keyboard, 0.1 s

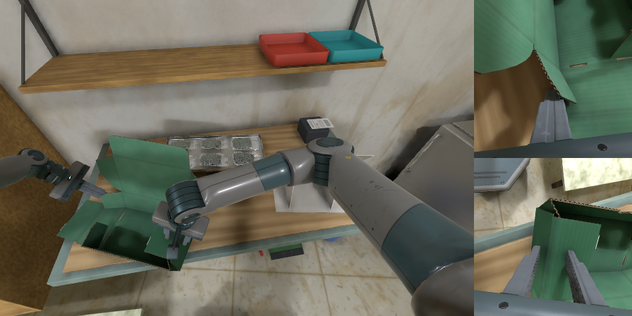R -178 614 264, -29 95 12, -93 -31 21, 43. L -478 678 441, 61 79 2, -17 16 -97, 0. Base. Head 0 46. Camera 1539, 0 72 69, 100 0 0

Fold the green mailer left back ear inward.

R> x1 L> r1 s7
